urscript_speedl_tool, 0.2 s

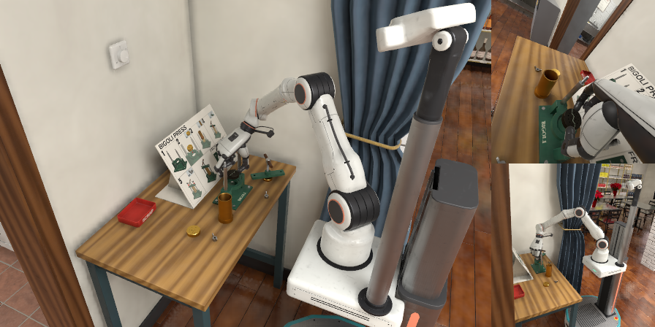R -53 932 1314, 0 100 -3, -88 -2 -48, 25, tips 23 35 156, 24 100 158, 9 62 90, -14 58 81, -31 59 73. Base. Camera 1889, 0 55 83, 100 0 0

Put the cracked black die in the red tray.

speedl(in_tool([0.000, 0.000, -0.020, 0.00, 0.00, 0.00]), a=5)
rq_move(235)
set_thumb([0.000, 0.000, 0.000])
set_index([0.000, 0.000, 0.000])
set_middle([0.000, 0.005, -0.002])
set_ring([0.002, 0.008, -0.007])
set_little([0.000, 0.000, 0.000])
set_base([0.000, 0.000, 0.00])
